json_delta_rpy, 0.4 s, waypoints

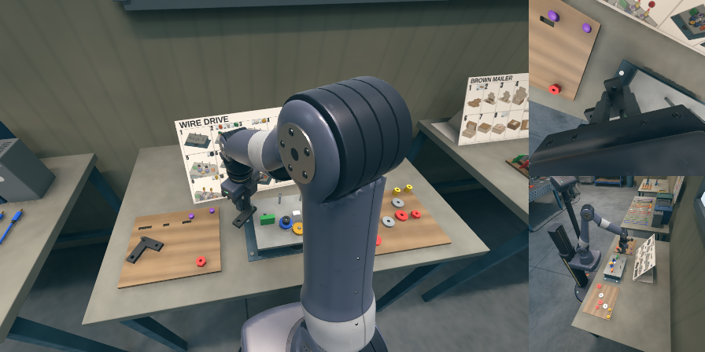R 441 132 127, 0 1 -100, 69 -72 0, 25. Base. Head -10 46. Camera 20 140 677, 69 -12 -72, -17 -99 0

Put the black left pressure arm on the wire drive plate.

{"arm": {"position": {"x": 2.8, "y": -83.9, "z": 33.6}, "rotation": {"roll": -0.2, "pitch": 0.1, "yaw": -37.0}, "grip": 0.00}}
